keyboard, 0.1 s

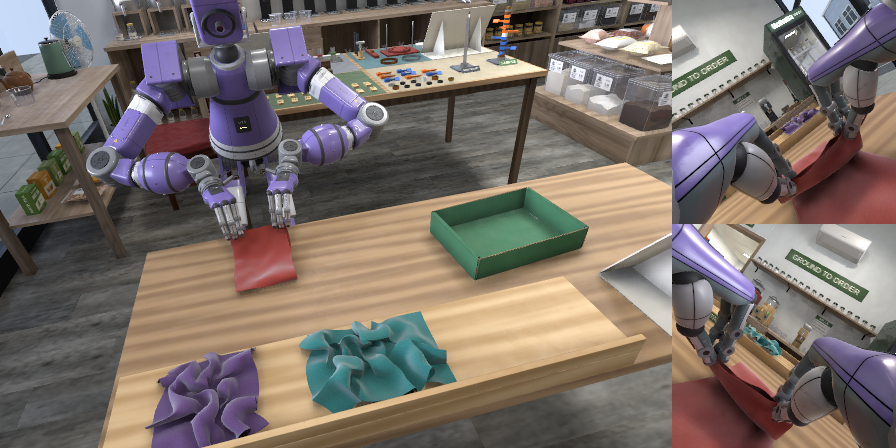R -294 591 846, 29 82 -50, 40 -58 -71, 0, tips 14 37 126, 20 49 125, 3 50 127, -13 47 122. L -196 591 877, -4 82 -57, 6 57 82, 0, tips 15 -38 125, 21 -50 126, 4 -51 126, -13 -47 122. Base. Camera 658, -4 57 82, 100 7 0

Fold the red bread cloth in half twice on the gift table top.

R> a1 f6 w8 k1 L> a1 f7 w7 k1
